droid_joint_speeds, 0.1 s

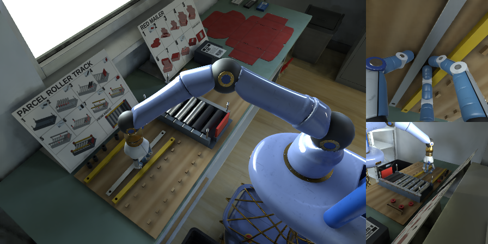R joints -10 67 34 67 -39 58 -131, 582 274 24, 0 -2 -100, -100 0 0, 22, tips 0 -34 146, 10 6 147, -10 6 146. Torso joints 520. Base. Camera 172 580 900, 34 -50 -79, -83 -56 0

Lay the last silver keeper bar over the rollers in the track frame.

[0.01, -0.01, -0.01, 0.04, -0.01, -0.03, 0.01, 0.85, 0.000, 0.000, 0.000, 0.005, -0.001, -0.013, 0.000, 0.000, 0.000, -0.001, 0.000, 0.000, 0.00]
